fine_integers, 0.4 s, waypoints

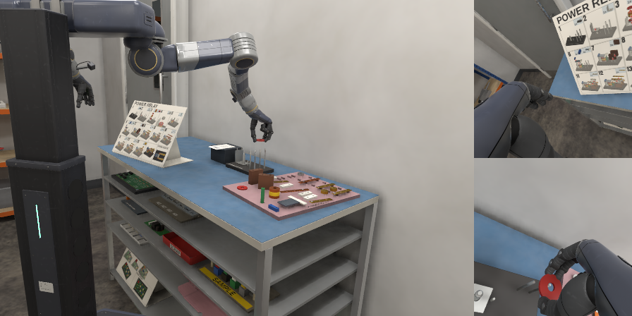R 526 -529 151, -1 0 -100, 57 -82 -1, 31, tips 15 23 124, 24 68 125, 6 69 125, -10 42 56, -22 42 51. L 463 269 266, 0 0 -100, -99 -10 0, 96, tips 15 12 123, 21 -106 124, 4 -106 125, -13 -107 122, -28 -104 102. Base. Camera -900 -672 428, 95 16 -25, 18 -98 4
52554,-52941,15113,-29902,-9430,97,3082,1532,2289,12425,2353,6793,12549,579,6950,12500,-989,4211,5618,-2187,4193,5127,46288,26871,26627,23310,-21044,-11,9600,1505,1198,12309,2110,-10565,12424,401,-10618,12530,-1255,-10691,12154,-2815,-10436,10223,0,0,0

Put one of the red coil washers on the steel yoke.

56129,-46239,11940,-28674,-12864,50,1654,1608,3357,12217,2285,6320,12453,552,6392,12315,-1076,4370,5539,-2115,4115,5195,46275,26858,26650,23306,-21038,-2,9600,1501,1197,12309,2112,-10565,12424,401,-10618,12530,-1257,-10691,12154,-2817,-10435,10223,-58,-65,-3
